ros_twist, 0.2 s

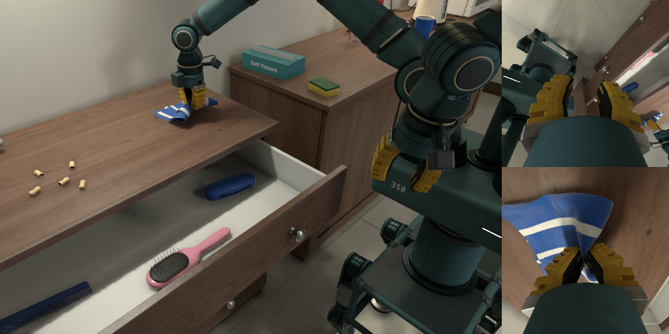R 332 -699 865, 1 0 -100, -5 100 0, 2. L 419 -40 1007, 0 -15 -99, 48 -87 13, 37. Camera 917 136 1365, -57 -58 -59, -72 70 1

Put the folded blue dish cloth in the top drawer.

right_twist: {linear: {x: 0.001, y: -0.028, z: 0.125}, angular: {x: 0.00, y: 0.00, z: 0.00}}
right_gripper: {position: 0.002}
left_twist: {linear: {x: 0.000, y: 0.000, z: 0.000}, angular: {x: 0.00, y: 0.00, z: 0.00}}
left_gripper: {position: 0.035}
